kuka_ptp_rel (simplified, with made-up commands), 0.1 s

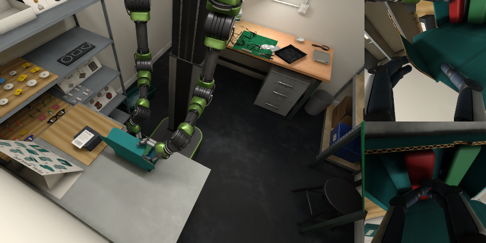R joints -31 2 83 -35 -84 -50, 501 -39 873, 36 21 -91, -8 98 19, 0, tips 0 1 142, 12 3 144, -12 1 145. L joints 7 6 92 31 -74 -99, 587 96 1045, 26 -91 -31, 38 40 -83, 59, tips 0 41 146, 12 -35 146, -12 -35 147. Torso joints 787. Base. Camera 957 467 1979, -55 -24 -80, -47 88 6

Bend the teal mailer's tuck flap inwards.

L: PTP_REL {A1 -0.07, A2 0.87, A3 -0.29, A4 -0.36, A5 -2.82, A6 3.76}
L: GRIP(47.8)
L: SET_thumb({thumb_x 0.0, thumb_y -5.2, thumb_z -0.1})
L: SET_index({index_x 0.0, index_y 1.9, index_z 0.5})
L: SET_middle({middle_x 0.0, middle_y 4.0, middle_z 0.0})
